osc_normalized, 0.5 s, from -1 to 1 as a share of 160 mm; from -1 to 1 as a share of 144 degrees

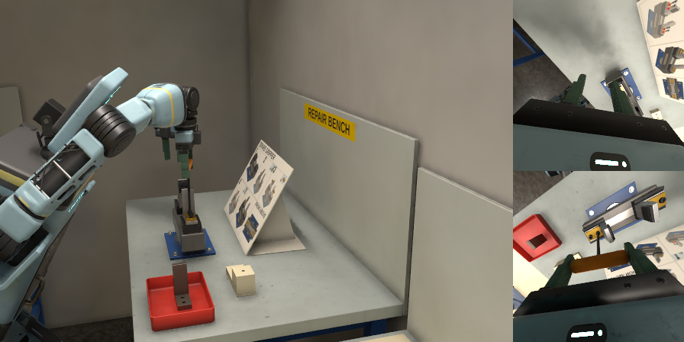R 474 97 1134, 0 1 -100, 6 100 1, 89. L 410 381 1101, 0 0 -100, 82 -58 0, 46. Base. Camera 568 -1381 1546, 7 96 -28, 100 -8 -2

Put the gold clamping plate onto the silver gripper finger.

[0.005, -0.012, -0.002, 0.000, 0.003, -0.383, -0.44, 0.000, 0.000, 0.000, 0.000, 0.000, 0.000, 0.17, 0.000, 0.000, 0.000]
